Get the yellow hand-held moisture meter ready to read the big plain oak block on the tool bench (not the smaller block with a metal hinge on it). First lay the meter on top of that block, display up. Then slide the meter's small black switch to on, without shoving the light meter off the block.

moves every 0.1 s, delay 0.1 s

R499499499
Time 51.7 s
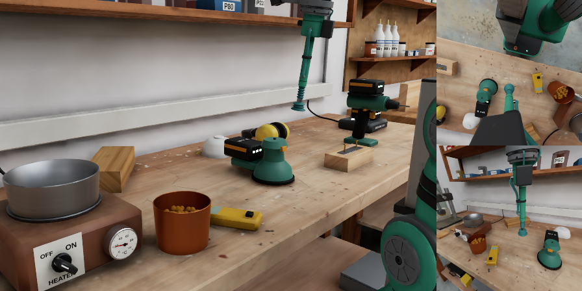C515 R541537472491599508464504407040e576476375

R494500497
R485501493500500499500
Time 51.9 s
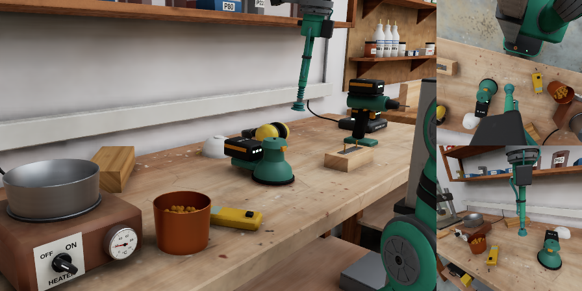C515 R541537472491599508464504407040e576476375

R474505487500500498500
R465508482500500496500
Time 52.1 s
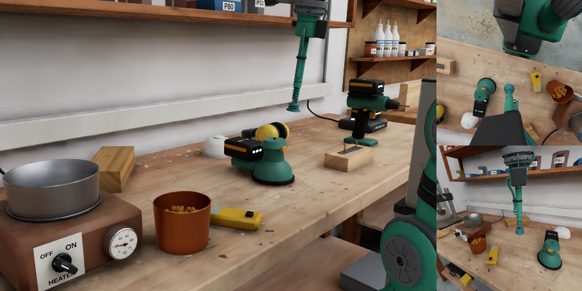C515 R537538470492599508464505407040e576476374

R460511479501500495500
R458515478501500495500
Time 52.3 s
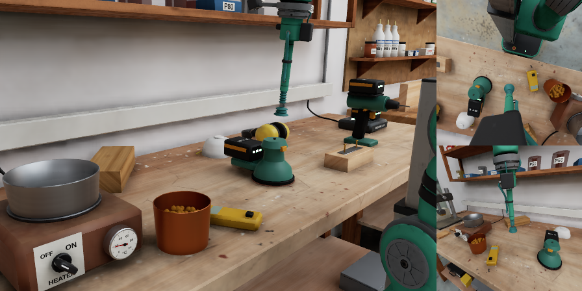C515 R528540466496600509464507407040e577476375

R458519479500500495500
R460522480500501495500
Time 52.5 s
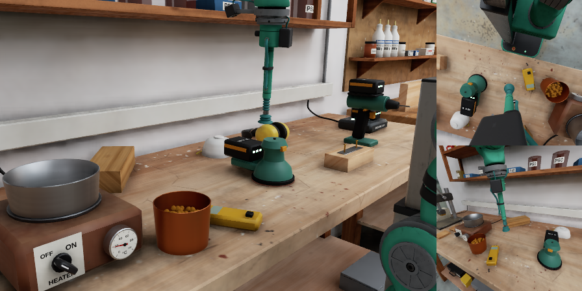C515 R519544461500600510464509407040e576476376

R462526481500501495500
R465529482500500495500
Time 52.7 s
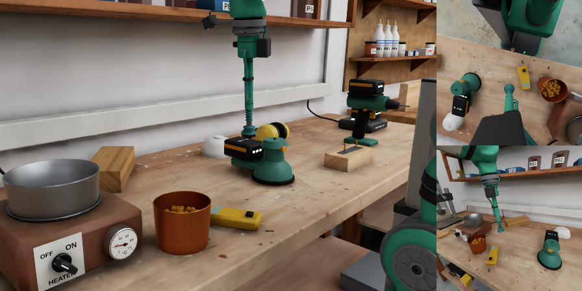C515 R510549456505599510464511407040e574476379

R468535484500500495500
R471538486501500495500
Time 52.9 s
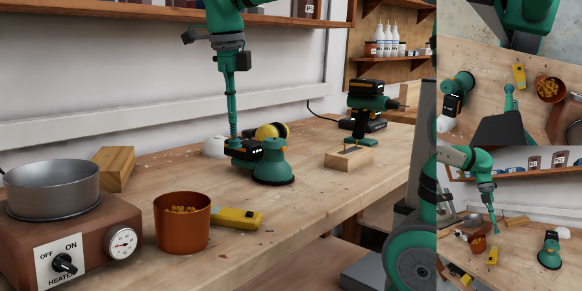C515 R503556453510599510464513407040e570477383

R477540488500500496500
R484540491500500496500
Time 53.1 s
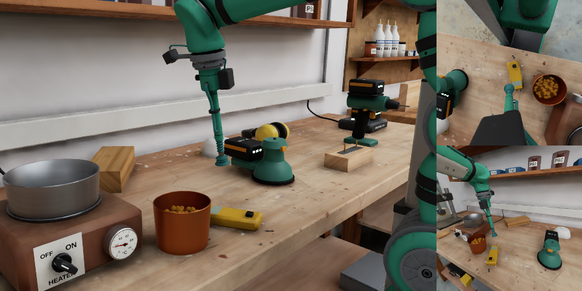C515 R497565450515598511465515408040e565478386

R491534495
R495526497500500499500
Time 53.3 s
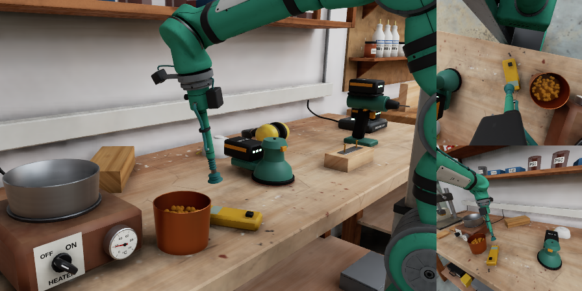C515 R494574448518598511466517408040e560479388

R499514499
hold
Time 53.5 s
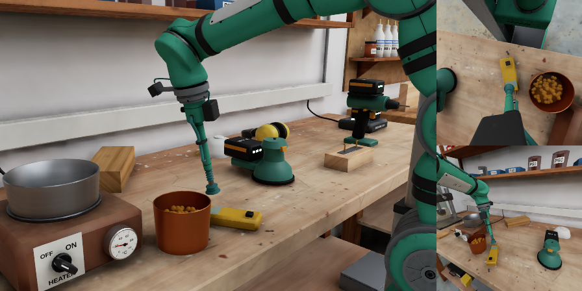C515 R493579448519598511466517408040e558480389

hold
hold
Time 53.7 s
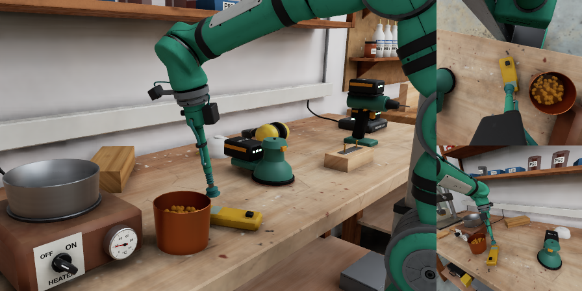C515 R493580448519598511465517408040e557480390

hold
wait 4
R500508499500500500460
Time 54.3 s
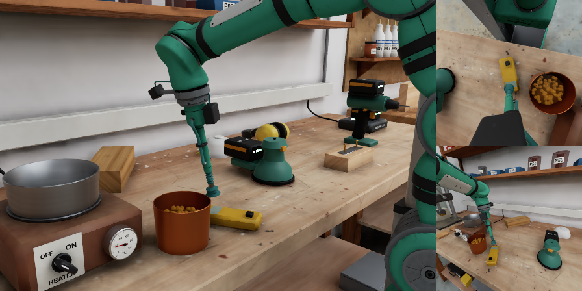C515 R493579448518598511465516408040e557480390

R501516499
R501518500
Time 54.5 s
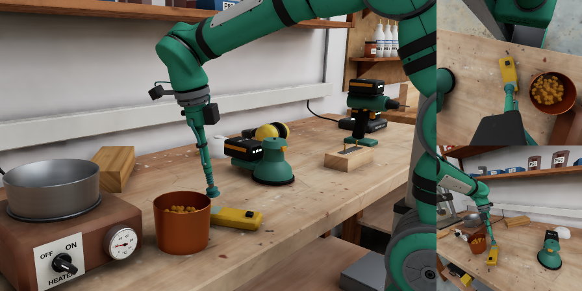C515 R493581448518598510465516408040e557480390

R501516500
R502514500
